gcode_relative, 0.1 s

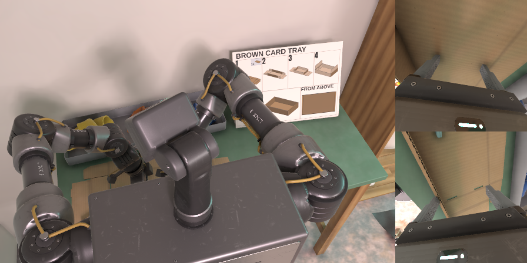R 395 -51 80, 33 -2 -94, 94 -7 33, 110. L 462 76 17, -2 -26 -97, 100 -8 0, 96. Base. Camera -244 54 1203, 59 -13 -79, -25 -97 -2

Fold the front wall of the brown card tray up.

T1 G91 G1 X4.2 Y-0.5 Z-2.4
T2 G91 G1 X0.0 Y0.0 Z0.0 A0.0 B0.0 C0.0 S96.0
